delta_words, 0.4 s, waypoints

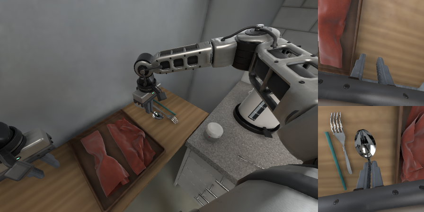R -44 383 359, 0 100 1, -60 0 -80, 5. L -307 350 108, 0 100 0, -70 0 -71, 26. Base. Head -22 45. Camera 442, 0 71 71, 100 0 0

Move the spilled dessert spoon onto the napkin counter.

R right 72 up 1 away 82 cw 6 close 5 L right 0 B500500500 E500500
